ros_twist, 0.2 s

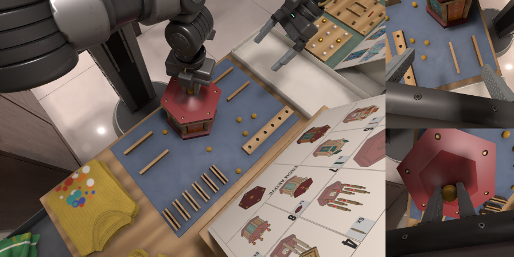R 425 16 202, 0 -1 -100, 87 50 0, 23. L 493 251 230, -15 -54 -83, -89 45 -13, 110. Base. Camera 666 -186 703, -28 23 -93, 67 74 -1

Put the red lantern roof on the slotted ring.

right_twist: {linear: {x: -0.002, y: -0.004, z: -0.010}, angular: {x: 0.00, y: 0.00, z: 0.00}}
right_gripper: {position: 0.001}
left_twist: {linear: {x: 0.000, y: 0.000, z: 0.000}, angular: {x: 0.00, y: 0.00, z: 0.00}}
left_gripper: {position: 0.110}
cmd_vel: {linear: {x: 0.000, y: 0.000}, angular: {z: 0.00}}
